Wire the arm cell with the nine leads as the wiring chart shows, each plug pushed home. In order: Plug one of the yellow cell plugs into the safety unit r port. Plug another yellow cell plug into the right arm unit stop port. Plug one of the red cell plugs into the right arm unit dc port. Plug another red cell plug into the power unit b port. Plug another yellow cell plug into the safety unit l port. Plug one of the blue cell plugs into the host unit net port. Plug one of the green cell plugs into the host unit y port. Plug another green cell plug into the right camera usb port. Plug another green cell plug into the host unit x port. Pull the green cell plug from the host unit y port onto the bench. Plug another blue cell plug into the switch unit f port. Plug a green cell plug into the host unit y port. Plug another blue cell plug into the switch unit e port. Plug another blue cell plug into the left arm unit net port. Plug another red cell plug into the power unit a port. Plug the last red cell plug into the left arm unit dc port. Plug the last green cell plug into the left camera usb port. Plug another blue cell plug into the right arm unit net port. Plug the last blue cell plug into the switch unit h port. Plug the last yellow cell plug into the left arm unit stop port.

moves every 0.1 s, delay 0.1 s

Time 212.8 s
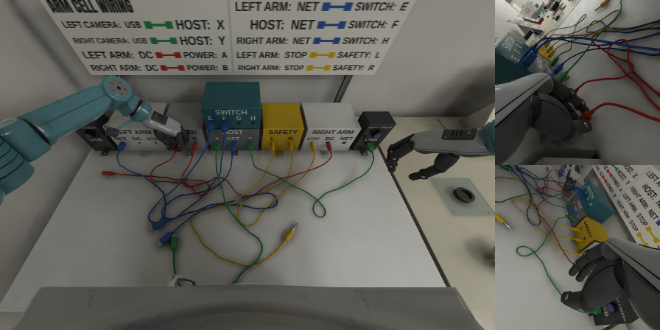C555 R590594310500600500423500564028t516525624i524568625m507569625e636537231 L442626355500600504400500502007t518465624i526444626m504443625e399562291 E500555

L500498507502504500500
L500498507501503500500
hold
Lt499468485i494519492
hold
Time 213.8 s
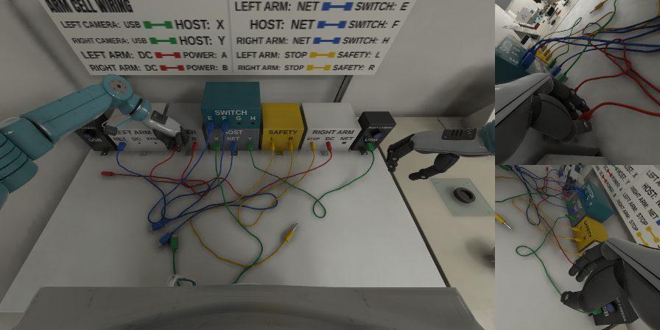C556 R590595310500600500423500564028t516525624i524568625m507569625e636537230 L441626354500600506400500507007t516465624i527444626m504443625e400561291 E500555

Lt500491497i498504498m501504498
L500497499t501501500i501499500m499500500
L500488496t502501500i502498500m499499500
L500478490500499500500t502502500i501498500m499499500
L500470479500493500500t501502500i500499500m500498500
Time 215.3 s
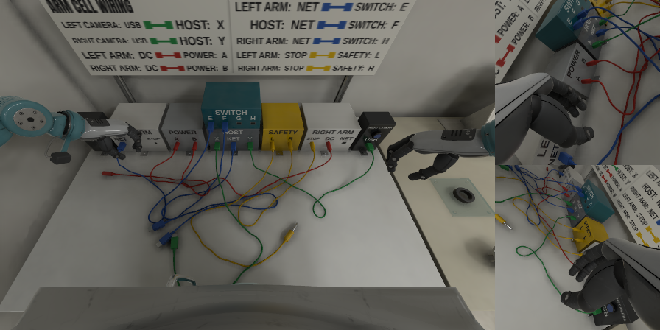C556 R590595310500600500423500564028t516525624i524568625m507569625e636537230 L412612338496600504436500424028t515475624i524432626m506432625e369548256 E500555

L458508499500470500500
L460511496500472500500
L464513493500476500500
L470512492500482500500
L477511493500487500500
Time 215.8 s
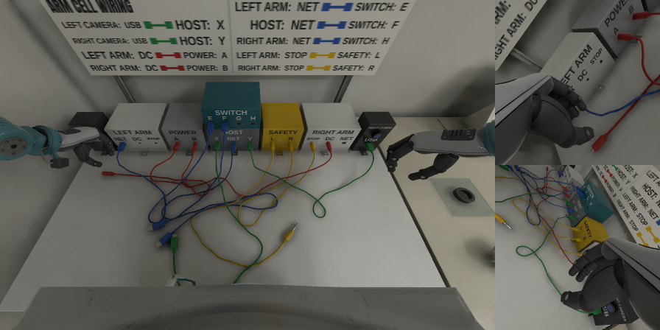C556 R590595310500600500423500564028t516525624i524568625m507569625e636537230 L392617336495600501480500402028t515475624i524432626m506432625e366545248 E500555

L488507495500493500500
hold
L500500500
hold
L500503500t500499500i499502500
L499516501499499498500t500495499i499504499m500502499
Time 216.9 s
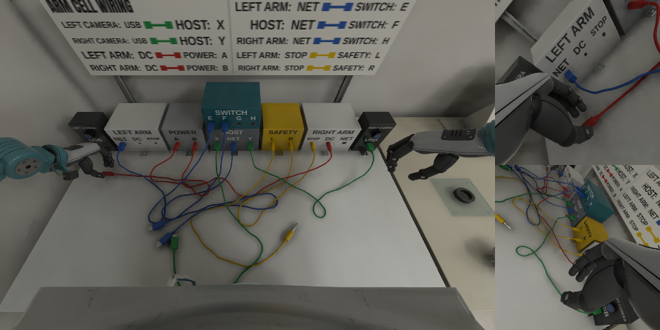C556 R590595310500600500423500564028t516525624i524568625m507569625e636537230 L387632335500600500490500401025t515473624i524433626m506433625e367549249 E500555

L500507500t500495500i500505500m500505500
Li500505500
Lt500495500i500506500m500505500
Lt500494500i500506500m500505500
Li500506500m500505500
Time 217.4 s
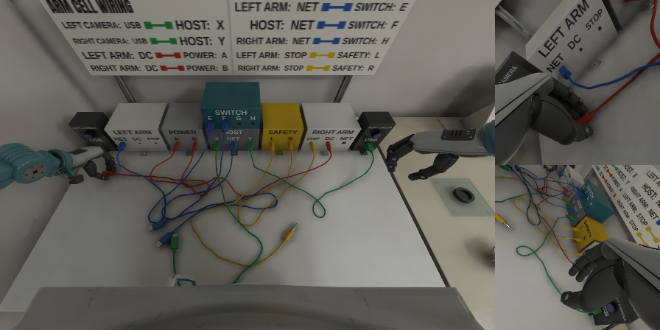C556 R590595310500600500423500564028t516525624i524568625m507569625e636537231 L387634335500600500490500401016t515471625i524440626m506439625e368551250 E500555

Lt500493499i500506499m500505500
Lt500496499i500503500m500505500
Lm500501500
Lt501488497i499505498m500503498
Lt502479493i498509496m500506496
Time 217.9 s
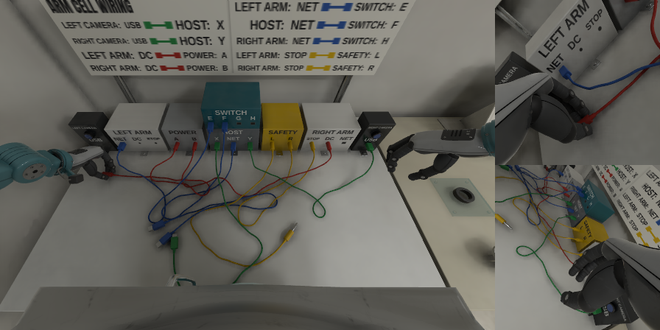C556 R590595310500600500423500564028t516525624i524568625m507569625e636537231 L387634335500600500490500401011t515470625i524444626m506444626e368551250 E500555

L499502499t503473490i497511495m499509495
L500493500
L500482500500502500500t503476491m499510495
L502476501500511500500i497512495
L505477502500520500500
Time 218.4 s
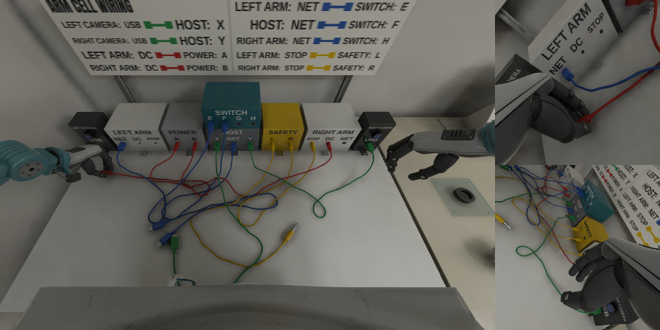C556 R590595310500600500423500564028t516525624i524568625m507569625e636537230 L387631334499600500489500401008t515467624i524444626m506444625e367549248 E500555

L508480503501525501500
L512483504501528501500
L515487504500530501500e503500512
L517490505500531500500
L517494505501530500500
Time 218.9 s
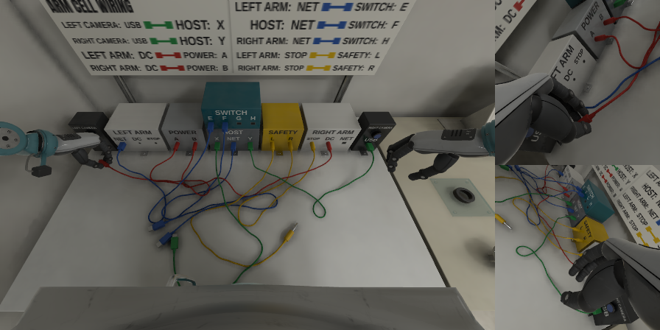C556 R590595310500600500423500564028t516525624i524568625m507569625e636537230 L392621336498600501446500416008t515467624i523444626m506444625e367547251 E500555

L517498505501530501500
L517500505501530501500
L518501506501530500500
L518502508501530500500
L517504510501529501500
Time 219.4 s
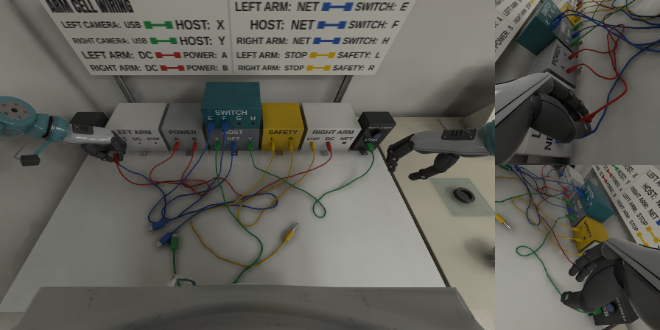C556 R590595310500600500423500564028t516525624i524568625m507569625e636537230 L401620339499600504410501457008t515467624i523444626m506444625e372552262 E500555

L515507513501526501500
L513509516500522501500e527507536
L509511517500513500500
L504512517
L501509510
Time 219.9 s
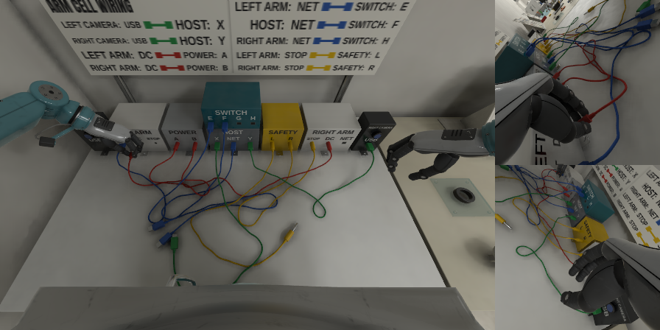C556 R590595310500600500423500564028t516525624i524568625m507569625e636537230 L409623346501600505400501498008t515467624i523444626m506444625e385557279 E500555

hold
hold
hold
L500499504
L501498508499501501500
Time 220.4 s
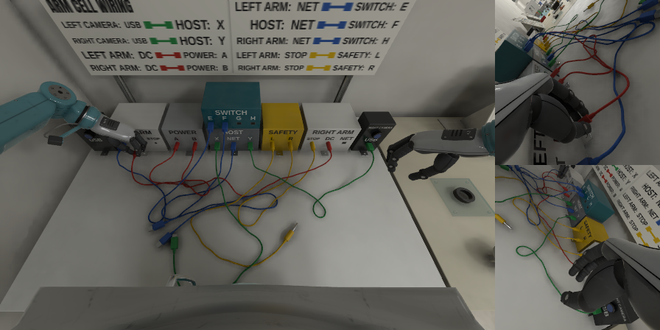C556 R590595310500600500423500564028t516525624i524568625m507569625e636537230 L409626349501600505400501498008t515467624i523444626m506444625e388559282 E500555

L501497508
L501498506499500500500
L500500506t502477492
L500500506
L500500504
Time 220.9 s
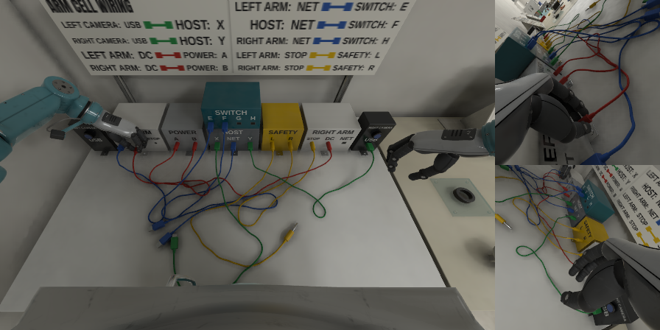C556 R590595310500600500423500564028t516525624i524568625m507569625e636537230 L410625352500600504400500499007t515467624i523444626m506444625e393559287 E500555

hold
hold
L500500503t502474490i498514494m499512494
L500500504t502479492i498511495m499510495
L500500502t500493498i499504499m500503499
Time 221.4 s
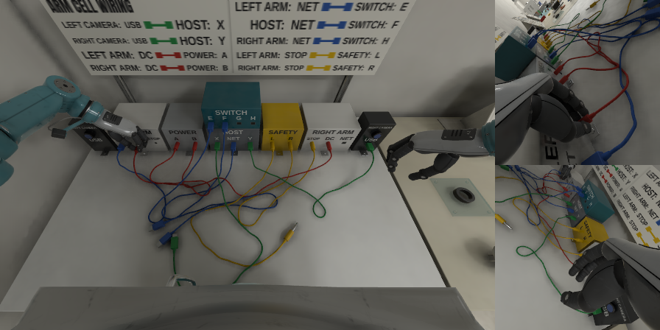C556 R590595310500600500423500564028t516525624i524568625m507569625e636537231 L409625353500600503400500499007t515466625i523444626m506444625e394559288 E500555

L500500500t500501500i499499500m500499500
L499501500501500500500t500501500i500499500m500498500
L499502500t500502500i500498500m500498500
L499503500501501501500t500502500i500498500m500498500
L499504500501501501500t500493499i500504499m500502500
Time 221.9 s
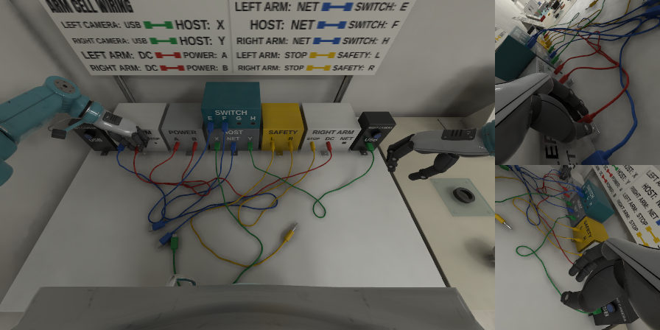C556 R590595310500600500423500564028t516525624i524568625m507569625e636537230 L409625353500600504400500499013t515469625i523442626m506441625e394559287 E500555

Lt501481495i499510497m500508497
Lt503471489i498515494m499513494
Lt503470487i497516494m499514493
Lt504470487i496516493m499514493
L500499501
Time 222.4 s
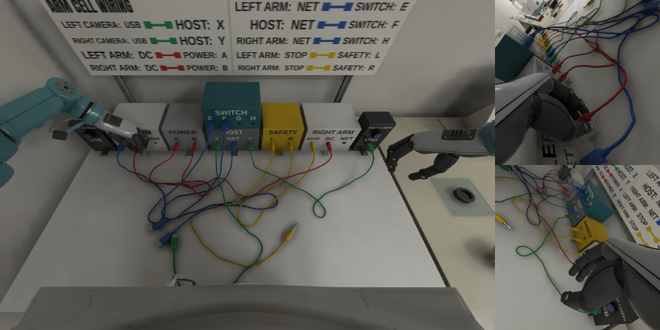C556 R590595310500600500423500564028t516525624i524568625m507569625e636537230 L409626353499600505400499500008t515466624i524443625m506442625e394559287 E500555

L500497502
hold
hold
hold
L501498502t504467485i498518493m497516492
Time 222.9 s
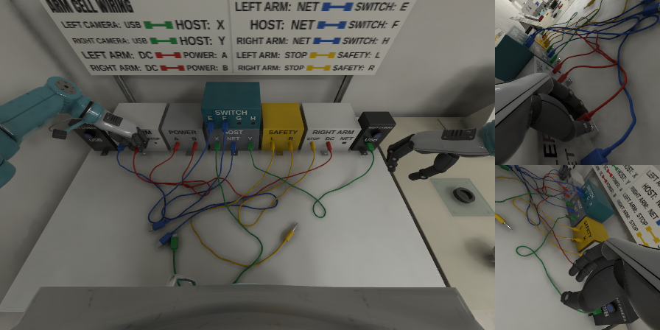C556 R590595310500600500423500564028t516525624i524568625m507569625e636537230 L409626353499600505400499500008t515465624i523443626m508442625e395559288 E500555

Lt504466484i497518492
L501497505501501500500m499516491
L501498509501503500500
L500498512i499520491
L500499511501502500500
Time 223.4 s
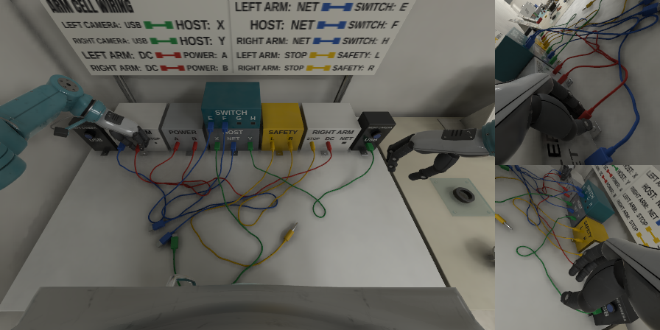C556 R590595310500600500423500564028t516525624i524568625m507569625e636537231 L410626355500600504400500503006t520464624i520442626m509443625e397559290 E500555

L499499509501503500500t497468484
L500499505501504500500i492517493m495515492
L501498504501503501500e515497509
Le508497505
L501498504
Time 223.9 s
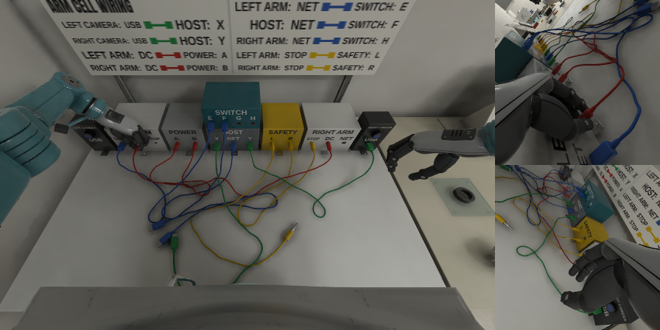C555 R590595310500600500423500564028t516525624i524568625m507569625e636537231 L409626356500600504400499508006t520464624i525443626m506443625e409558298 E500555

Lt497468484i495519491
hold
hold
L501498502t496467484i492516493
L501498498t497474489i492513494m500512494
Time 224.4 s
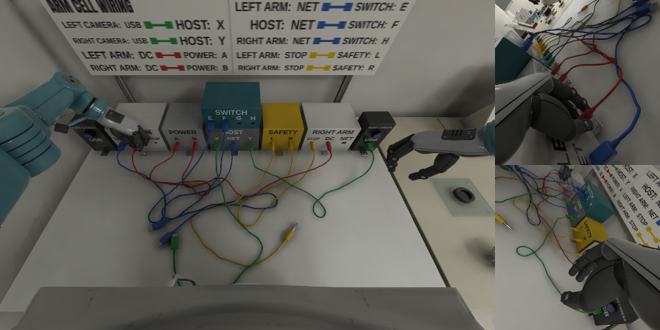C556 R590595310500600500423500564028t516525624i524568625m507569625e636537231 L409626356499600504400499508006t520465624i529445625m506443625e409558298 E500555

L501498497t499491498i498504499m500504499
Lt501501500i503500500m500499500
Lt501501500i502499500m499498500
Lt501501499i502498499
Lt501501499i501498499m500497500
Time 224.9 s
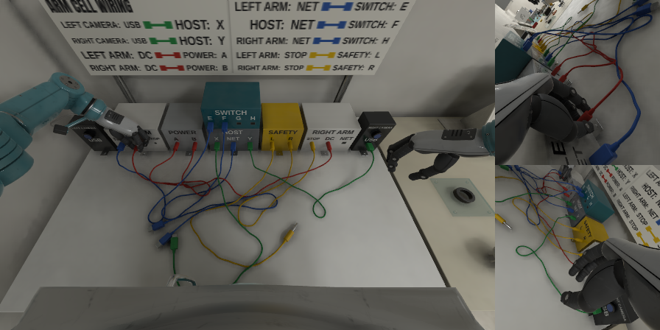C556 R590595310500600500423500564028t516525624i524568625m507569625e636537230 L409625355499600505400499508012t519469625i528443626m506441625e400558292 E500555

Lt500504499i501493499m500494500
Lt498505500i499491500m500494500
Lt497504500i497493500
Lt497501500i497497500
Lt498499500i496500500
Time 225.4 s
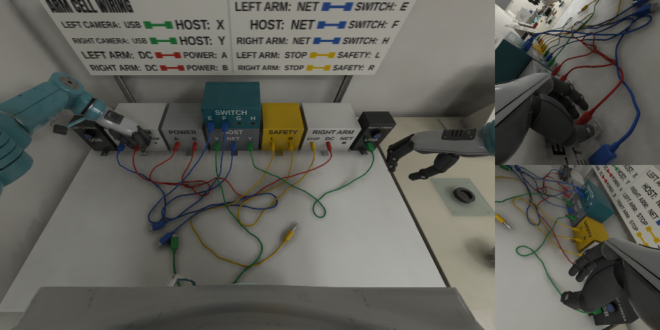C556 R590595310500600500423500564028t516525624i524568625m507569625e636537230 L409625355499600505400499508023t517473624i527434625m506435625e400558292 E500555

L499500498500498500500
L499500496500496500500t499499500
L499501496500495500500
L500501497500495499500
L500500498
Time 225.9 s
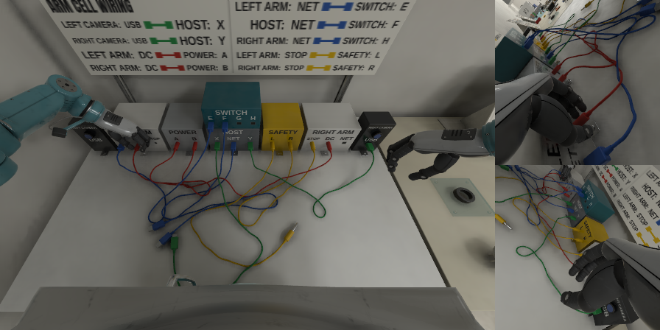C556 R590595310500600500423500564028t516525624i524568625m507569625e636537230 L409626353499600505400499502022t515472624i524434625m506435625e396558289 E500555

L500500499500499500500
hold
Lt500498500i500501500m501502500
Lt500496500i500504500m501504500
hold
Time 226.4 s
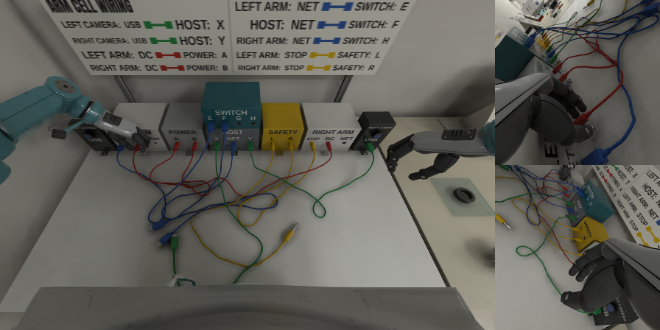C556 R590595310500600500423500564028t516525624i524568625m507569625e636537230 L409626353499600505400499500021t515471624i524435625m506436625e394558288 E500555

Lt500496500i500504500m500504500
Lt500497500i500504500m500504500
Lt500497500i500504500m500504500
Lt500501500i500504500m499500500
Li500504500m500499500
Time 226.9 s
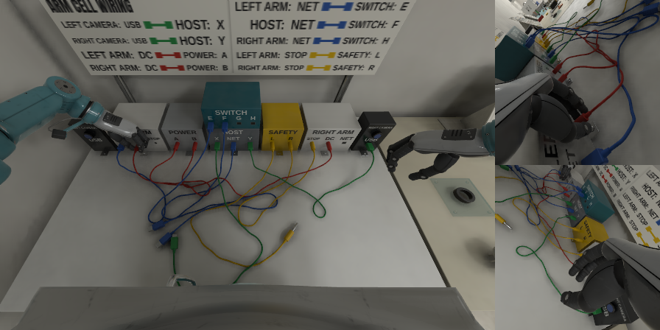C556 R590595310500600500423500564028t516525624i524568625m507569625e636537230 L409626353499600505400499500011t516467624i524441625m507441625e394558288 E500555

Lt500499500i499500500m500501500
Lt501486496i498505498m500507497
Lt502473490i497511495m499513494
Lt504467484i497516493m498516491
Lt504469485
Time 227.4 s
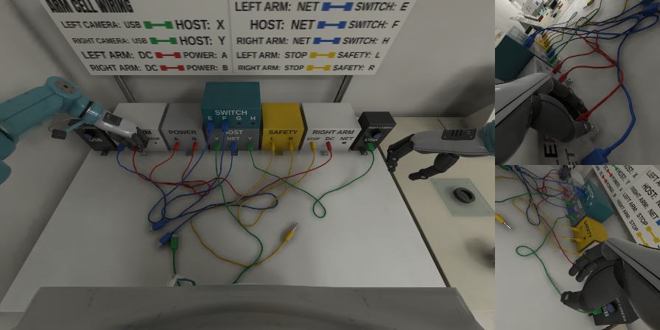C556 R590595310500600500423500564028t516525624i524568625m507569625e636537230 L409626353499600505400499500007t515464624i523443625m506442625e394558288 E500555

Lm499516492
hold
Lt504470486i497516493m502516492
L500499501
L501500501500501500500
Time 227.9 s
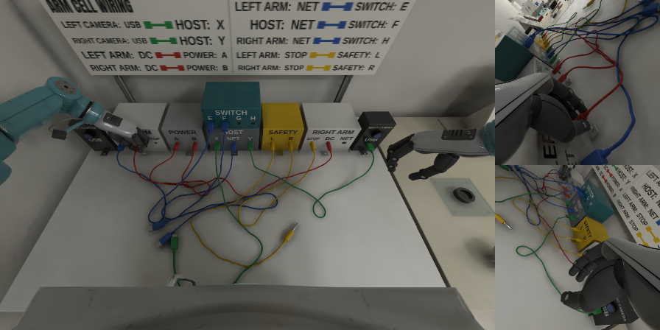C556 R590595310500600500423500564028t516525624i524568625m507569625e636537230 L409626353499600505400499500006t516464623i523443625m506442625e394558288 E500555

L501500504500502500500t502475489i498514494m499514493
L501500507500502500500
L501500510501502500500t501473487i497515494m499514493
L501499511501503500500t501470485i496516493m499515492
L501499509501504500500t500470486
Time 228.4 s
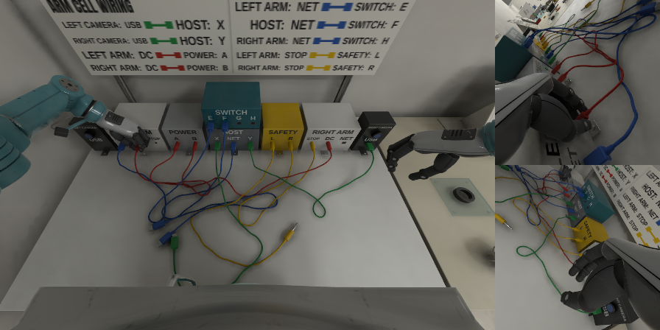C555 R590595310500600500423500564028t516525624i524568625m507569625e636537231 L409626355499600504400499504006t518463623i524442625m507442624e399559292 E500555

L502497507501505500500t500471485
Lt500471486i498516493
hold
hold
L501498501
